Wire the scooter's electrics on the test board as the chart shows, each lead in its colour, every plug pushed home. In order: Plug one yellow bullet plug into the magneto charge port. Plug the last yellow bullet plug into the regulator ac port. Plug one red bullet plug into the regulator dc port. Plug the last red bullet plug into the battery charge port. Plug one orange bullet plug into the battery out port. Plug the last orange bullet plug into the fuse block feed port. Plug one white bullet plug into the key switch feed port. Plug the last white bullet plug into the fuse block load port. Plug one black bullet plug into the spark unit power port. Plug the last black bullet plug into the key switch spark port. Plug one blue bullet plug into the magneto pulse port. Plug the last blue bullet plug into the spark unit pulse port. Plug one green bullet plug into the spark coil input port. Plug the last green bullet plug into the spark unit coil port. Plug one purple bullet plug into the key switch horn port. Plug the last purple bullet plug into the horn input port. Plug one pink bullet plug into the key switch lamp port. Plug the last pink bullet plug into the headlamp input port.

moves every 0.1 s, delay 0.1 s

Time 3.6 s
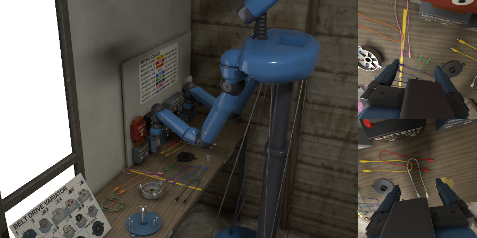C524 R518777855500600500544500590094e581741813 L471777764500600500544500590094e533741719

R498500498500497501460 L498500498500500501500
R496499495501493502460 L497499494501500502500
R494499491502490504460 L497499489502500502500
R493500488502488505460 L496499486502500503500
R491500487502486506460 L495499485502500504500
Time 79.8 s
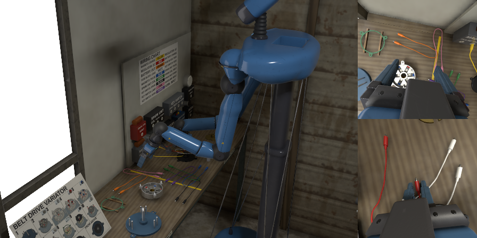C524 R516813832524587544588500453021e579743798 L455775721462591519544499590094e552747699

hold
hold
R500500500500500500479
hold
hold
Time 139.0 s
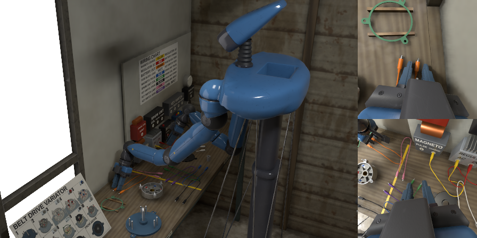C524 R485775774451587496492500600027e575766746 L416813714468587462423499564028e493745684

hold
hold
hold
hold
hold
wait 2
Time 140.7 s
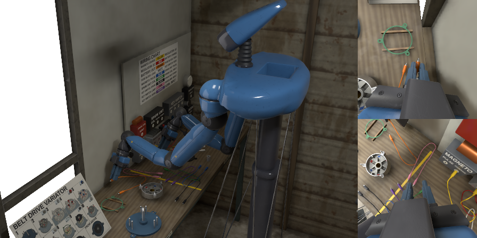C524 R473778757455587478454499589027e566765748 L413792707467587463425499566011e495749679

R477506473500487500500 L495479486
R476506473500488500500 L494479485500501500500
R475507474500489500500 L493480485
R475507475500490500500 L493481484500501500500
R474508476499491500500 L492481483
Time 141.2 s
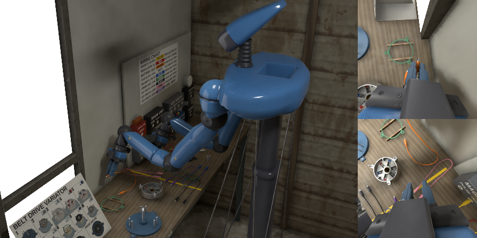C524 R459783742462587468436500576027e554761747 L410781699466587464426499568011e493750676

R474508476499492501500 L492481481
R474508477500493501500 L492482481500501500500
R475508478500493500500 L492484480
R477508480500494500500 L492486482499501500500
R480507483500496501500 L493488484499501500500
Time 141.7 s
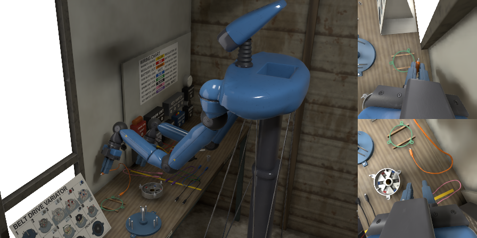C524 R445788729467587463425500567027e542756745 L405772689466587464427499569011e490749672

R485505487500497501500 L495491488
R490502491500498500500 L498495491
R495501495 L499497496
hold
hold
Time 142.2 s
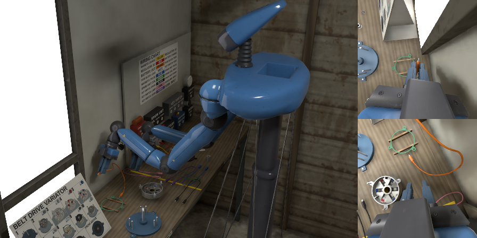C524 R440789724468587462423500564027e537754744 L404769685465587464428500569011e489749671

hold
hold
hold
hold
hold
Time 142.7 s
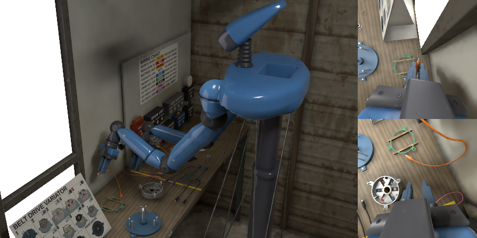C524 R440789725468587462423500564027e537754744 L404769685465587464428500569011e489749671

R501500502 L501500502500501500500 B500500501
R501500504 L501500505 B500500503
R502499506500501500500 L500499508500501500500 B500500506
R503499508500502500500 L500499510500502500500 B500500509
R504500511500503500500 L501500513500503500500 B500500511
R504500513500503500500 L501500516501503500500 B500500513
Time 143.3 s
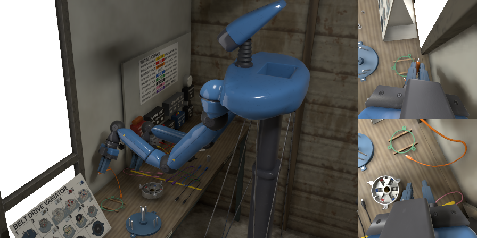C524 R440789725468587462423500564027e537755744 L404769685465587464428500570011e490748670

R505499514500503500500 L501499518501503500500 B500500515
R505499516500503500500 L501499521500503500500 B500500516
R506500518500504500500 L500500523500503500500 B500500518
R506500519500504500500 L501500524500504500500 B500500520
R506500520500504500500 L501499525500505500500 B500500521
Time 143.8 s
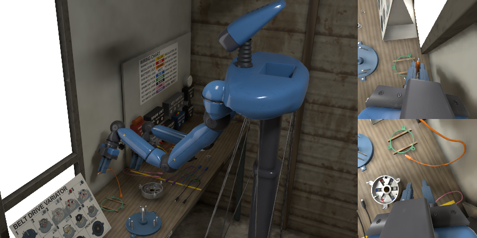C524 R440789725468587462424500565027e537756744 L404769685466587464428500569011e490746670

R507500521500504500500 L501499527500505500500 B500500522
R508500521501504500500 L501500527500505500500 B500500523
R508500521501505500500 L501500528501505500500 B500500523
R508500522500505500500 L501499528501504500500 B500500523
R507500522500504500500 L502499528500504500500 B500500522
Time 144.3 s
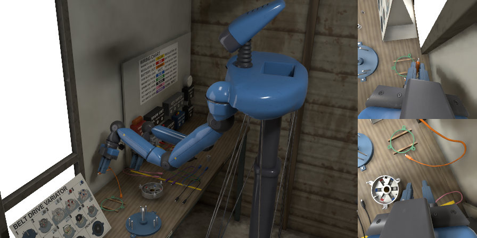C524 R440789725468587462424500564027e536759744 L404769685465587465428500570011e491742669

R507500522500504500500 L501499527500505500500 B500500522
R507500520500505500500 L501500526500505500500 B500500522
R506499519500505500500 L501500525500504500500 B500500521
R506499518500504500500 L501499524500504501500 B500500519
R506500517500503500500 L501499522501504500500 B500500518
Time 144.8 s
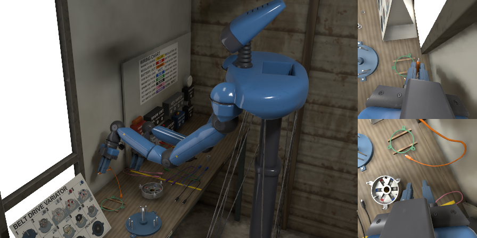C524 R440789725467586462424500565027e536760743 L404769685465587464428500570011e492739668

R505500516500503500500 L501500519500503500500 B500500517
R504500514500503500500 L501499518500503500500 B500500515
R504500512500503500500 L501500515500503500500 B500500512
R504500510 L500500512 B500500510
R503500507500501500500 L501500510500501500500 B500500508
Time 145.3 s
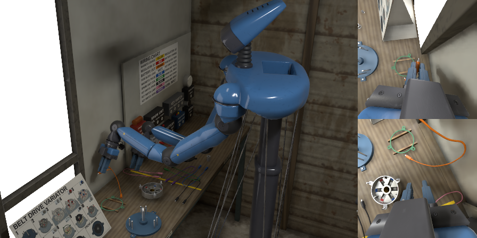C524 R440789725467586462424500564027e536761743 L404769685465587465428500570011e492736668

R501499505500501500500 L501499507500501500500 B500500506
R501499503 L500499503
hold
hold
R500500500
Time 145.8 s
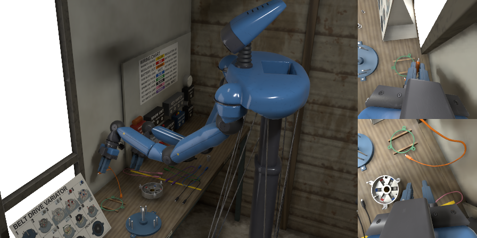C524 R440789725468586461423500564027e535762743 L404769685465587464428500569011e492736668

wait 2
L500499500500502500500
L500499500500505500500
L500500499500507500500
L500500499500509500500
L500500500500510500500
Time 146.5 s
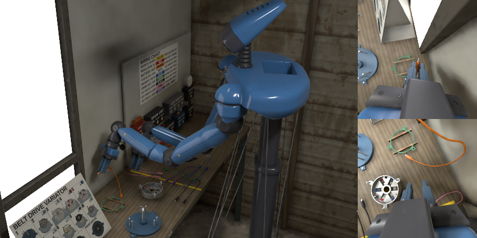C524 R440789725468586461423500564027e535762743 L404769685462587468436500577011e494738666

L499499500500511500500
L499499499500512500500
L500500500500511500500
L500500500500511500500
L500500500500511500500
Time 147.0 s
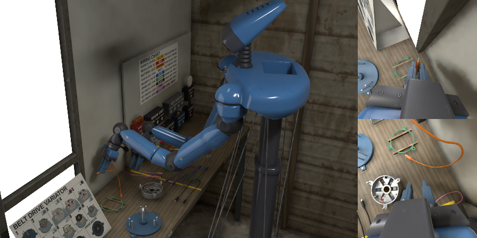C524 R440789725468586461423500564027e535762743 L403769685456587477454500589011e497742663

L500500500501512500500
L500500499501512500500
L500500499500511500500
L500499500500511500500
L500500500500510500500
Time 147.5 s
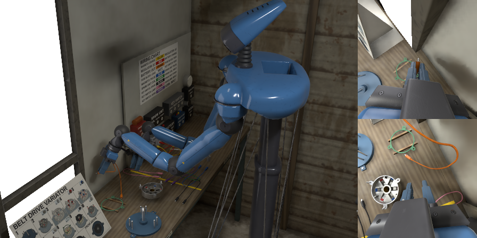C524 R440789725468586461423500564027e535762743 L403769685452587488474499597011e499745659

L500500500500509500500
L500499500500507500500
L500500500500504500500
L501500500500502500500
hold
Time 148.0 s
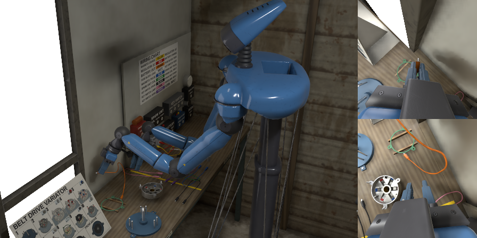C524 R440789725468586461423500564027e535762743 L403769685451587493485500599011e500747658

hold
L500500500
hold
hold
R503499501499503499500 L501496501500500501500
R506498503497506498500 L501492503
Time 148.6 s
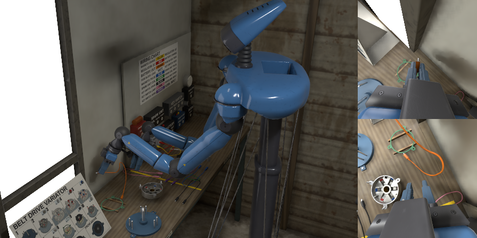C524 R440789725468586461424500564027e536762743 L403769685451587493485500599011e500747658

R508497505496509497500 L502488504500500502500
R510496506495511497500 L503484505499500502500
R512496507494512496500 L504483506499500503500
R512495508493513496500 L503482506500500503500
R512496507493514496500 L503482507500500503500
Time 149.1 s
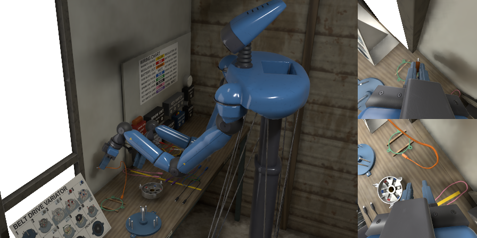C524 R445787729465585460438511578027e542763744 L405762688447585493485500599011e500746660

R511496507494514496500 L503481508499500503500
R511496506493514496500 L504482508499500503500
R511495506493514497500 L504482508500500504500
R511496507493514497500 L505483508499500504500
R511496507493514496500 L505483508499500504500
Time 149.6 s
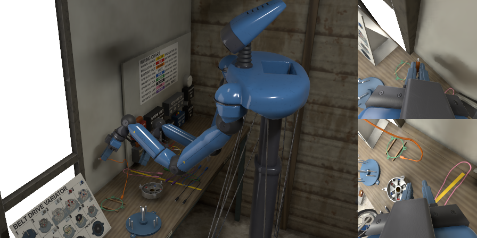C524 R452785732460582459462526589027e549765744 L407752692442581492485499599011e501745663

R511495507492514496500 L505484509500500504500
R511495506492513496500 L505484510500500504500
R512496506492513496500 L505484510499500504500
R512496506492513495500 L505483510499500504500
R511495506492512495500 L506483510499500504500
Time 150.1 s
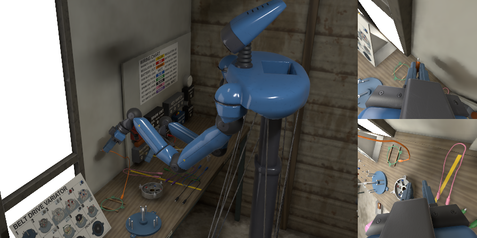C524 R458783736456579458489542590027e556766743 L409743697436576491486500599011e502744667

R511496506492512496500 L506484510500500504500
R511496506492513496500 L506485510500500504500
R511495505492514496500 L506484511499501504500
R511496505491513496500 L506484511499501505500
R510496506491513496500 L506484510500500505500
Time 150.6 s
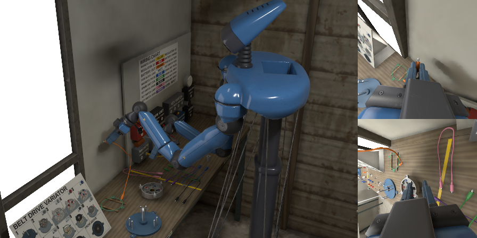C524 R464780739452577458515555582027e563767741 L412734703430571490486500599011e503743672

R510496505491512496500 L506484510500500504500
R510496505491512496500 L506483510499501504500
R511496504490512495500 L506483509499501505500
R510495504490512495500 L505483509499501505500
R510496504491512496500 L505482508499501505500
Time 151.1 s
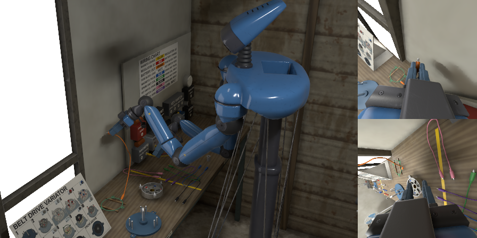C524 R470778742448573456538566564027e568767739 L416725709424564490487500599011e505741676

R511496504491512496500 L505481508500500505500
R511495505491512494500 L505481507500500505500
R510496504492511494500 L504482506499501504500
R506498502496507497500 L502489503
L501497501500500501500
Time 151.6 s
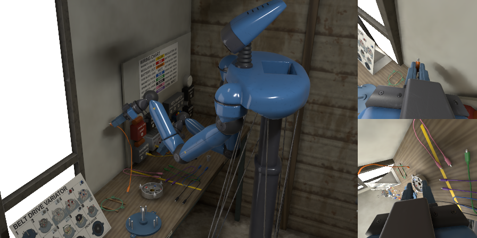C524 R475776745445571456557570543027e573766737 L418715713419557491489500599011e505739679

R500500500
L500500499
hold
R502498500498502499500 L501497500500500501500
R508496502494506496500 L503489501500501503500
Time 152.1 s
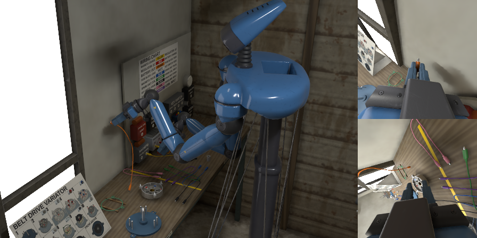C524 R475776745445571457557570542027e573766737 L418715712418557491489500599011e505739679

R512495503491510494500 L504483502500501504500
R513494504490511494500 L505480503500501505500
R512494503490511495500 L505479503500502505500
R511496503490511496500 L504480503500502505500
R508496502489511497500 L504480503499502505500
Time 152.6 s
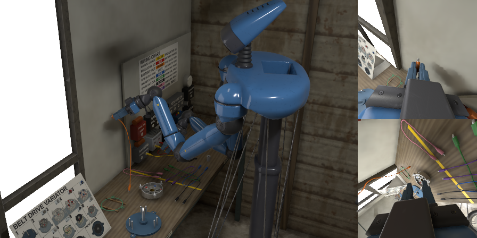C524 R482773747443569455570569518027e577766733 L420705714414550493491499600011e506738682

R505496501489511497500 L504480502499502505500
R503498500489511497500 L504480502500502505500
R501499500489511497500 L505480502500502505500
R499499499489511496500 L506480503500502505500
R498500498489511495500 L506480504500502504500
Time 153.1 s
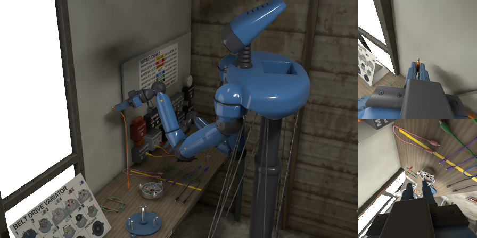C524 R483772747438563454575565487027e580765730 L423694715409541496495499600011e506736685

R498500497489510495500 L506481505500502504500
R499499497489510495500 L506482505500502504500
R499499497489510495500 L507482505500503503500
R498499497489510495500 L509482505500503503500
R498500497489509495500 L510483506500503503500
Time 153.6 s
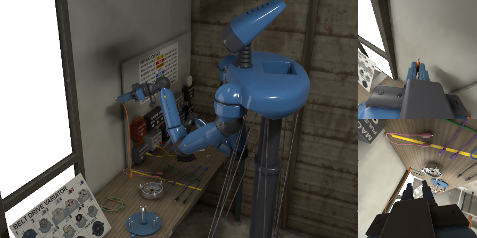C524 R482772746435560453576551460027e582764729 L426684718406535501500499600011e507733688

R499499498492506497500 L510483507500503503500
R500499499497503499500 L508486506500502502500
L504493504500501501500
L501498501
hold
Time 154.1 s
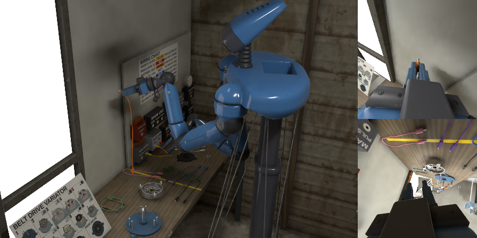C524 R482772745433558453574544449027e582764728 L430677721405532504504499600011e507731691

hold
hold
hold
hold
hold
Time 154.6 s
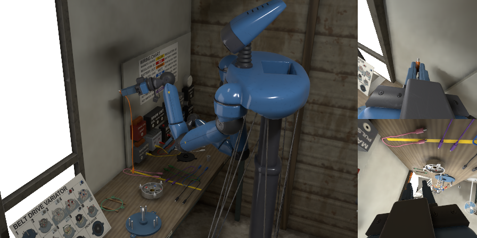C524 R482771745433558453574544449027e582764728 L430677721405532504504499600011e507731691

hold
hold
hold
hold
R495502497498502499500
R489505493496504498500
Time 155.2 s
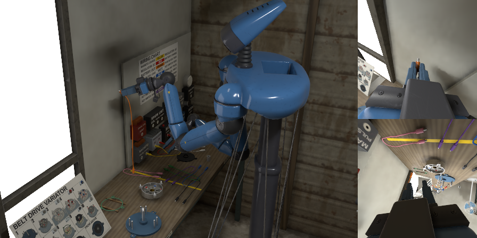C524 R482772745433558453574544449027e582764729 L430677721405532504504499600011e507731691

R483508490493505497500
R479510488491507497500
R475512486491508497500
R474513485490508496500
R474512484489509496500
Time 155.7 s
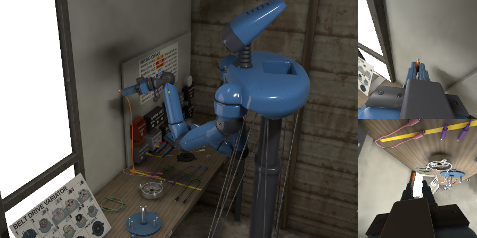C524 R470777738431555453569531435027e581765734 L430678721405532504504499600011e507731691

R474512484489509496500
R473512484489508496500
R473512485489508496500
R476511486490508496500
R479510487491507496500
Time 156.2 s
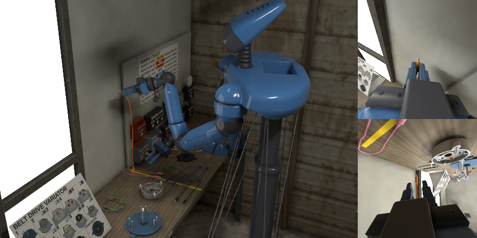C524 R456784729428552453559510420027e574766739 L430677721405532504504499600011e507731691

R484507490493505498500
R490505494496503499500
R495502497498501499500
hold
hold
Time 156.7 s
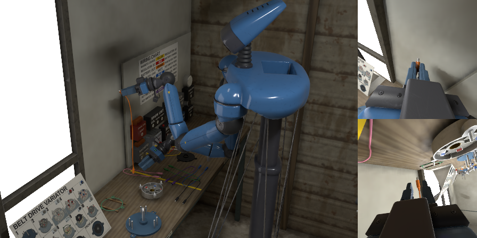C524 R449787725427550453554500416027e570767740 L430677721405532504504499600011e507731691

hold
hold
R497500498
R493500496
R489500494
R487500492500501500500
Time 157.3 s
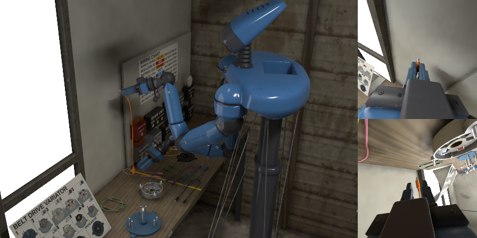C524 R446787724427550453555500416027e568767740 L430677721405532504504499600011e507731691

R486500492
R487500492
R490500494
R493500495
R496500498
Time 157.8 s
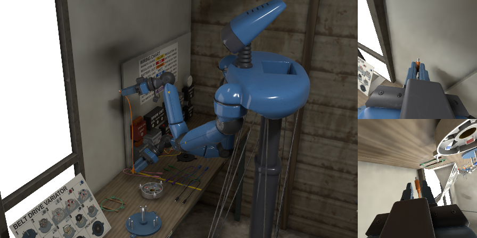C524 R440788720427550454554500416027e562767741 L430678721405532504504499600011e507731691

hold
hold
hold
hold
R500500500500500500474
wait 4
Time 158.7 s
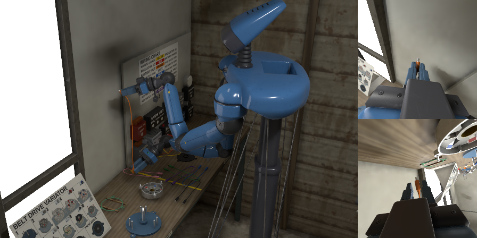C524 R440788720427550454554500416015e562767741 L430678721405532504504499600011e507731691

hold
hold
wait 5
R501499500503499501500 L501502498
R501497501506498502500 L502505496
R502496503509497503500 L502509493500501499500
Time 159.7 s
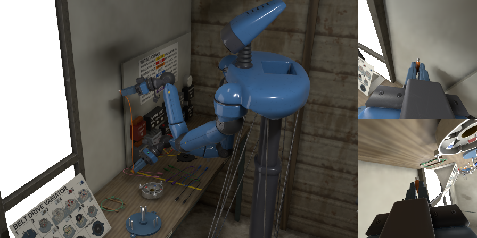C524 R440787720427551454555504416011e562767741 L430678720405532504504499600011e508732690

R502496504511495504500 L502511491500501498500
R503495504512494504500 L503513490500500498500
R503494504513494505500 L503514489500500498500
R503495505514494505500 L503514489500500498500
R502494505514494504500 L503514490500501498500
